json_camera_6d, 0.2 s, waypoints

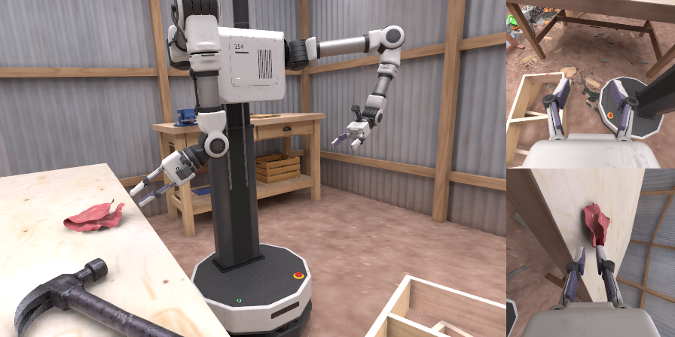R -271 65 732, -79 59 -14, -53 -78 -33, 19. L 342 -87 1145, -66 58 -47, -65 -13 75, 70. Camera 1035, -6 -97 -22
{"right": {"position": [-0.271, 0.065, 0.732], "rotation": [0.304, 0.188, -0.934, -0.527, -0.783, -0.329], "gripper": 0.019}, "left": {"position": [0.342, -0.087, 1.145], "rotation": [-0.376, -0.802, -0.465, -0.650, -0.129, 0.749], "gripper": 0.070}}

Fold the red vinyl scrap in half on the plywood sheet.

{"right": {"position": [-0.275, 0.071, 0.731], "rotation": [0.313, 0.188, -0.931, -0.394, -0.866, -0.307], "gripper": 0.019}, "left": {"position": [0.342, -0.087, 1.145], "rotation": [-0.376, -0.802, -0.464, -0.650, -0.129, 0.749], "gripper": 0.070}}
